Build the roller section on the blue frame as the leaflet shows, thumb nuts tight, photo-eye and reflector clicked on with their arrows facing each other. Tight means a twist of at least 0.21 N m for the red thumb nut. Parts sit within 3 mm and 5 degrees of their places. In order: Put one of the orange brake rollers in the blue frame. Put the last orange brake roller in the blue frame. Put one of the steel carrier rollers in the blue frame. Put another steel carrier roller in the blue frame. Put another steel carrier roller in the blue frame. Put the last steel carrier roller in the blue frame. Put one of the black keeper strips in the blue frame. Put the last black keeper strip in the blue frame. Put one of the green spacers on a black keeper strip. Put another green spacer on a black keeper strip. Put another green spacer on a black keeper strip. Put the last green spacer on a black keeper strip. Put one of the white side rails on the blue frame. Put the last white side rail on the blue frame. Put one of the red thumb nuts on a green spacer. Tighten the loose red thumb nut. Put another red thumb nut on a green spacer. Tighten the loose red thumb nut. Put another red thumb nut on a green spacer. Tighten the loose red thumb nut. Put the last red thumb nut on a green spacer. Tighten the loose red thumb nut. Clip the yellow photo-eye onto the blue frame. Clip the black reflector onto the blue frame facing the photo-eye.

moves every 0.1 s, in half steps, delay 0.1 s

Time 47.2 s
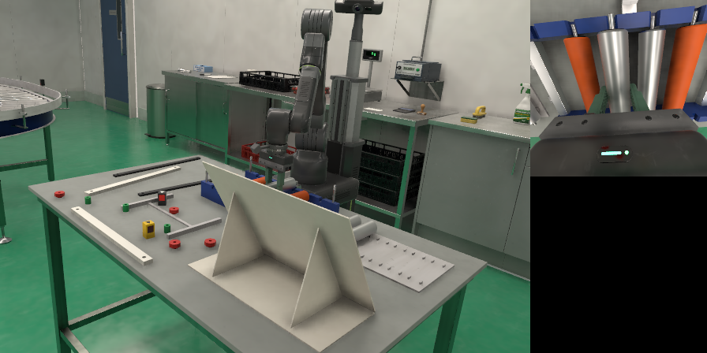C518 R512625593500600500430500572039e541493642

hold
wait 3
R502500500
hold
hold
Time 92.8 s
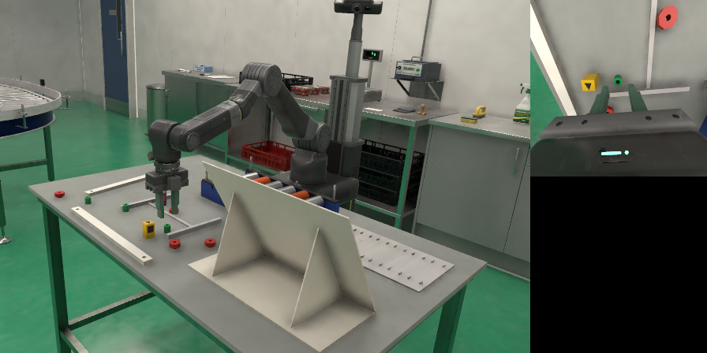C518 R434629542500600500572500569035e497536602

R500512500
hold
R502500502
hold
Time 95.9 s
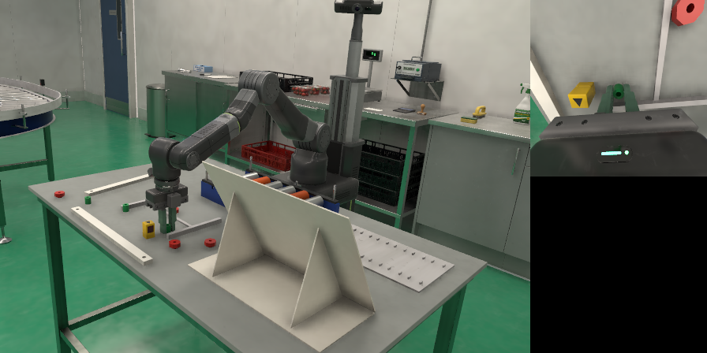C518 R434641542500600501572500569017e495542599

R524438501
R546430504
R570434505
R586448506
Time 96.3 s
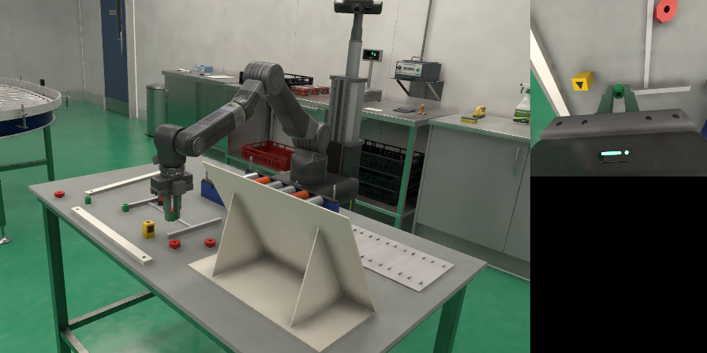C518 R440629542500600500572500569017e500533602

R596460503
R598466505
R598468505
R598468505
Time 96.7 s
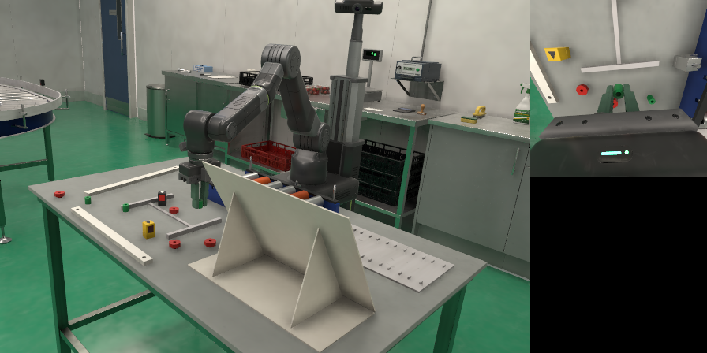C518 R460620543500600501572500569017e513520607

R598468505
R598468507
R600468507
R600468505
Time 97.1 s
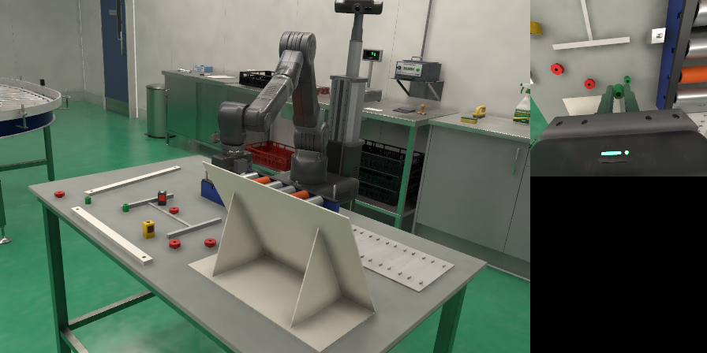C518 R481613544499600501572500569017e526511613

R598466505
R598468507
R598468507
R594470506
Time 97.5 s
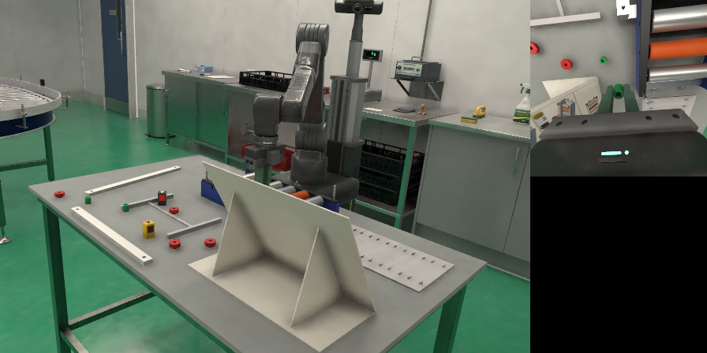C518 R503607545499600501572500569017e537504619

R578482506
R558494505
R532510504
R510518504
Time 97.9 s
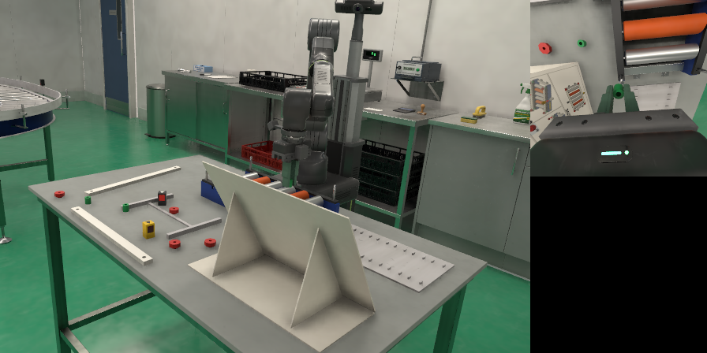C518 R521603546500600501572500569017e545501624

R500514502
hold
hold
hold
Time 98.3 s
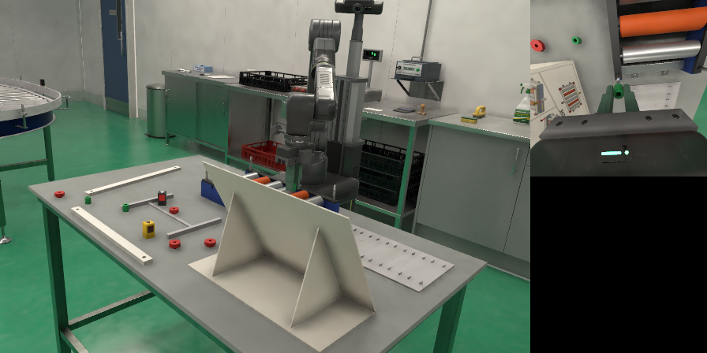C518 R522606546500600501572500569017e545501623

hold
hold
hold
hold
R498500504
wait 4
R500512502
